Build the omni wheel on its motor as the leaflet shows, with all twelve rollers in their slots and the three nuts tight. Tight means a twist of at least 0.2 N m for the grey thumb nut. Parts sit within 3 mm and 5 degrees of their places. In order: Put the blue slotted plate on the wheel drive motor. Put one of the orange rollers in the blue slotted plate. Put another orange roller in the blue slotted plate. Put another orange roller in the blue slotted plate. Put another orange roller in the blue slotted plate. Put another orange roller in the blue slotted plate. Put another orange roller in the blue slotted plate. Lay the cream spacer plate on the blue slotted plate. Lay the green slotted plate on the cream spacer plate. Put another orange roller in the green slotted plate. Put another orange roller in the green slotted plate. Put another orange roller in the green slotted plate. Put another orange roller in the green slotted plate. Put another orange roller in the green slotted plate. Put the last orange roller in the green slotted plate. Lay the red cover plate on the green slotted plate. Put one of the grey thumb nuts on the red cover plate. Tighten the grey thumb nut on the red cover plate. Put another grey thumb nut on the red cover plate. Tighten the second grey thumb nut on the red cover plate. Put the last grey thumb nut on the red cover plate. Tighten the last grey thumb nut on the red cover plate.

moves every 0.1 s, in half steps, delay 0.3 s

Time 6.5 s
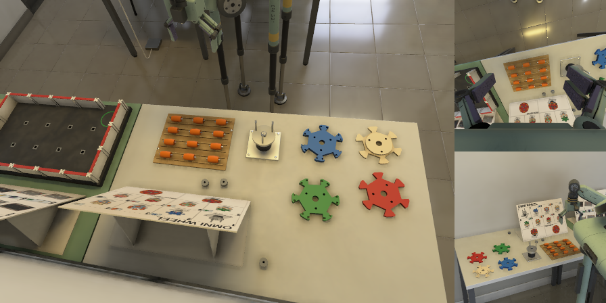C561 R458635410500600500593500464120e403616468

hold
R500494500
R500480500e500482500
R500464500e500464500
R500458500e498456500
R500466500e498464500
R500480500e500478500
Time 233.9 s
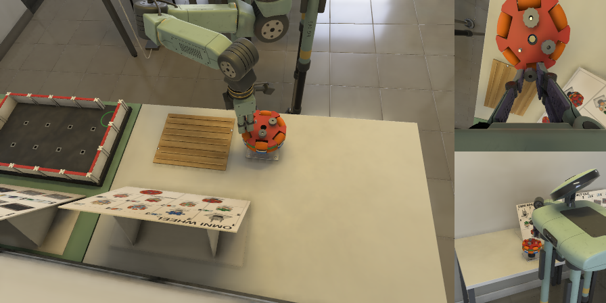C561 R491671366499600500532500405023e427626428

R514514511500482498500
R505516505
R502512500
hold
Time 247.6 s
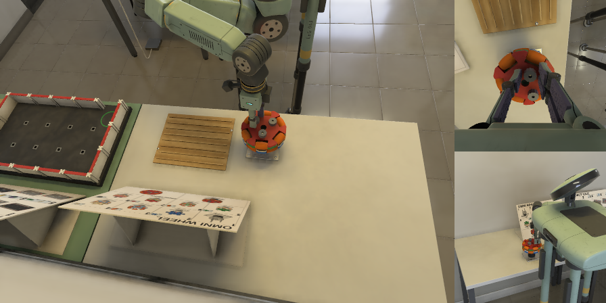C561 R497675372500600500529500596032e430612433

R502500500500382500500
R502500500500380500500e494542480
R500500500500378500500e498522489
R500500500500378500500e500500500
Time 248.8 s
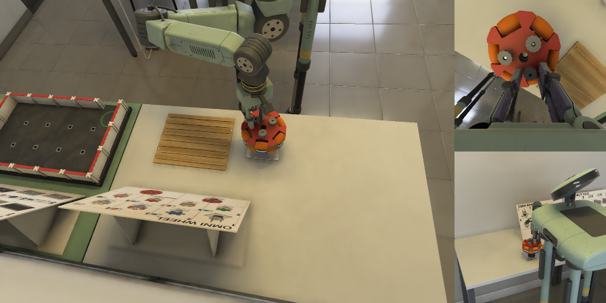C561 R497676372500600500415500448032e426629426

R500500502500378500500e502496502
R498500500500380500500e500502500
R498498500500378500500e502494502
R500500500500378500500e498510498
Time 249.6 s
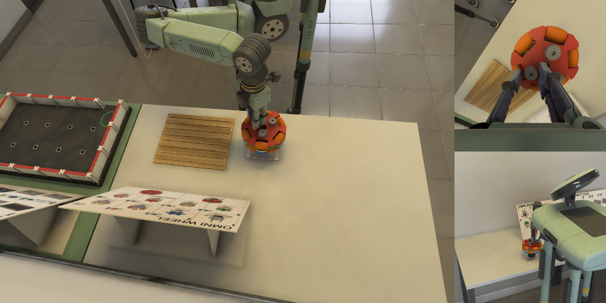C561 R497675372500600500565500424032e426629426

R500502500500382500500e500504498
R500500502500384500468
R500498500500416500500
R500500498500464500500
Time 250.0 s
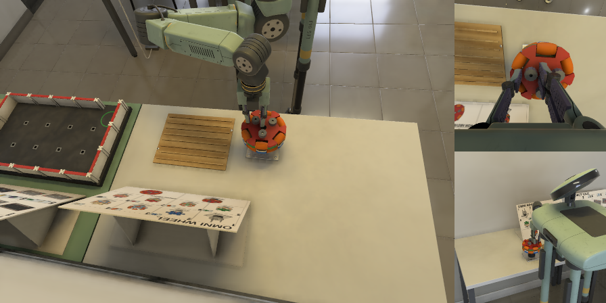C561 R497676372500600500600500500032e426629426

hold
R500500500500500502500
hold
R498500500500504500500
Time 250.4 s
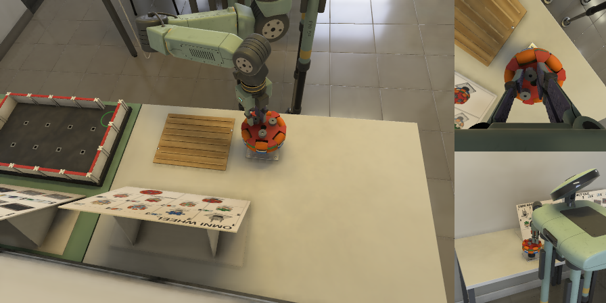C561 R497675372500600500584500555024e426634424

R498500500500540500500
R500500502500584500500e504456521
R500500502500614500500
R500500502500624500500
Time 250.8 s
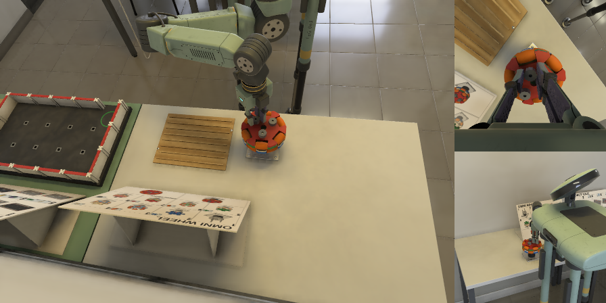C561 R497675372500600500584500554023e426633424

R500500502500624500500
R500500502500622500500
R500500502500624500500e510466512
R500500502500624500500e502494502
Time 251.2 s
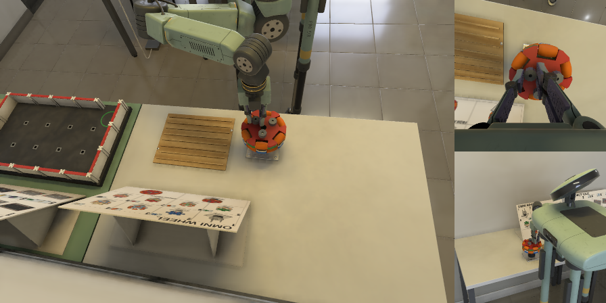C561 R497675372500600500599500488023e427624428

R500500502500624500500e500502500
R500500502500622500500e500502500
R498500502500624500500e500502502
R498500502500626500500e500500502
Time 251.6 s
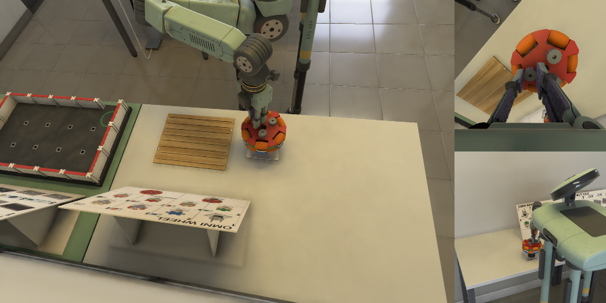C561 R498675372500600500555500417023e429617431

R498502502500624500500e498506500
R498502502500620500500e500502500
R498502502500622500500e502496502
R497502503500624500500e502498502
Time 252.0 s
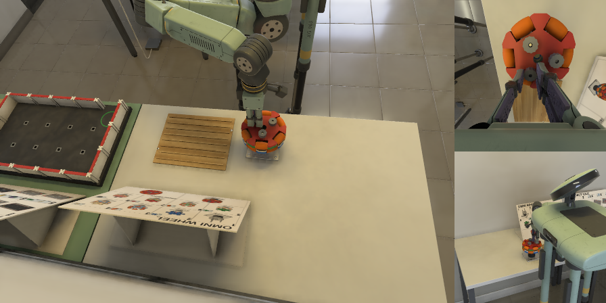C561 R498676372500600500472500404023e429617431

R497502503502622500500e502498500
R500502502502622500500e500502498
R500502502502622500500e500502498
R500500502500620500500e502494502
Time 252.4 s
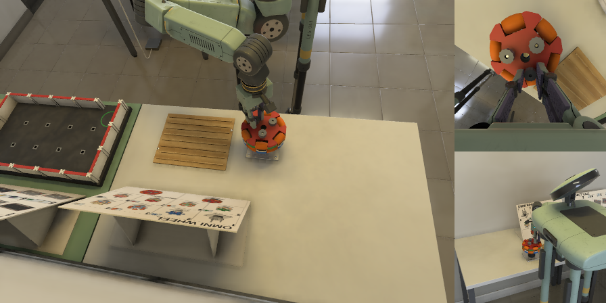C561 R498676372500600500409500458023e429617431

R498500502500624500500e502498500
R498502502500626500500e500502500
R498500502500622500500e500502500
R497500503500622500500e500502502
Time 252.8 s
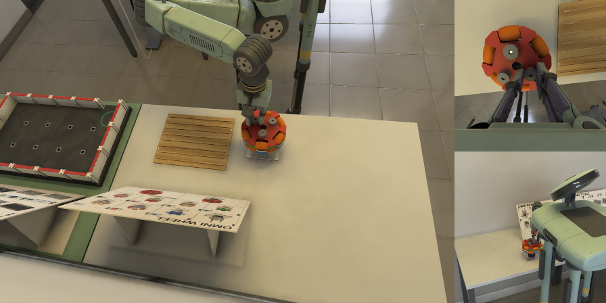C561 R497676372500600500408500540023e429617431

R497500503500622500500e503492505
R500500502500620500500
R500500502500584500500
R500500502500540500500
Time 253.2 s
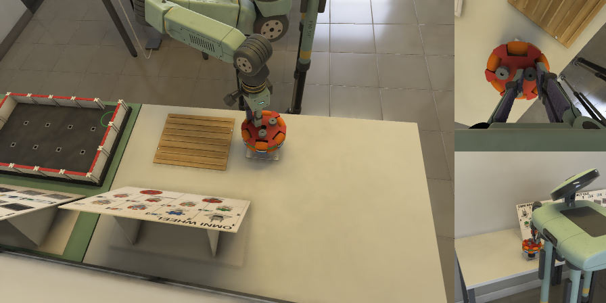C561 R497676372500600500472500596023e429617431

hold
hold
R500500502500500500515
R500500502500500500509
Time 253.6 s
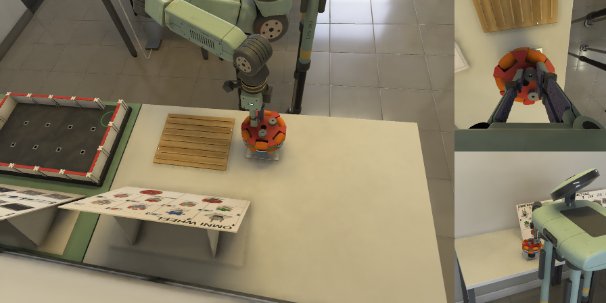C561 R497676372500600500530500596023e431611433

hold
hold
R500500500500498500500
R500500500500462500500e492526490
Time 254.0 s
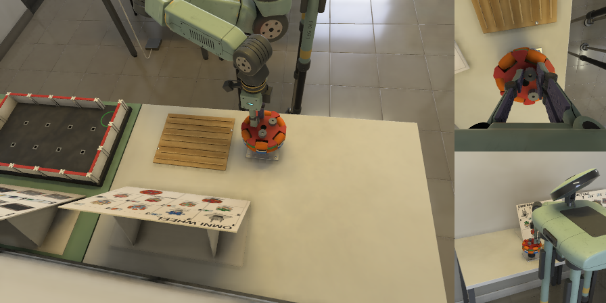C561 R497676372500600500530500595026e431611433

R500500500500416500500
R500502498500386500500
R500502498500382500500
R502500500502380500500e488560469
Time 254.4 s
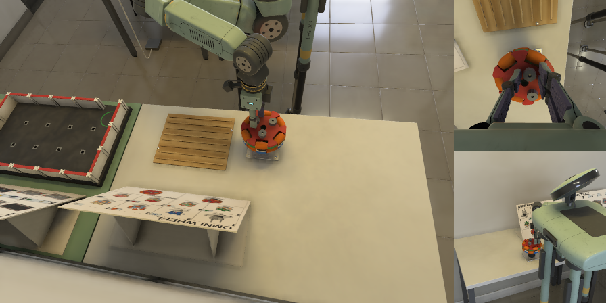C561 R497676372500600500522500598032e430613433

R502500500502378500500
R500500500500380500500e499522487
R500502500500380500500e500500500
R500500502500380500500e500498502
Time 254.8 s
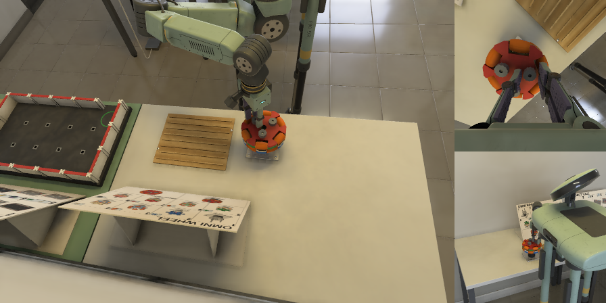C561 R497676372500600500442500582032e427626428

R500500500500378500500e500496502
R500500500500378500500e500502498
R500500500500378500500e500500500
R502500500500378500500e497512497
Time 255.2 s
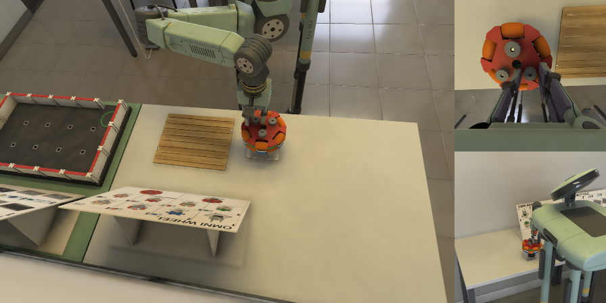C561 R497676372500600501401500511032e427629426

R500500500500380500500e500496502
R500500500500378500500e500500500
R500500500500378500500e502494502
R500500500500378500500e500500502
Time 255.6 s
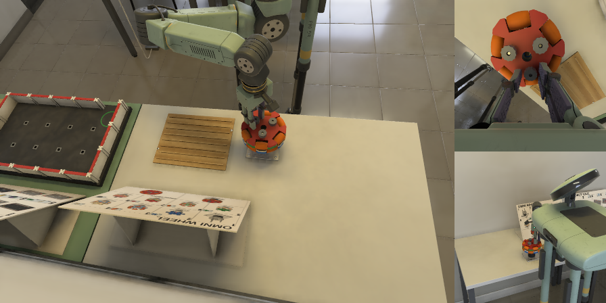C561 R497676372500600500427500431032e426629426

R500500500500380500500e500500500
R500500502500380500500e500502500
R500500502502378500500e498506498
R500500500502378500500e500494502
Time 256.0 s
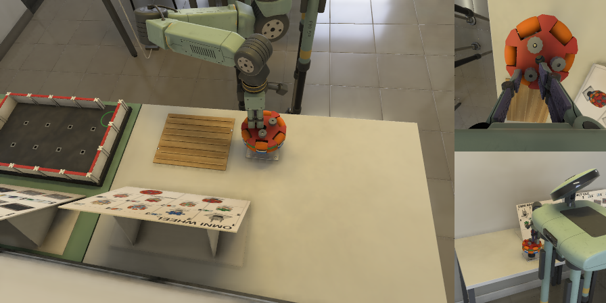C561 R498676372499600500505500400032e427629426

R500500498500380500500e500502498
R498500500500380500500e502494502
R498502500500380500500e500500502
R498500500500378500500e499498504
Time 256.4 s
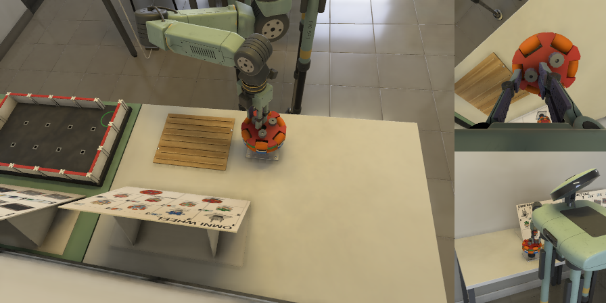C561 R498676372500600500579500439032e426629426

R500500500500382500468
R500498500500420500500
R500500500500462500500
R500500500
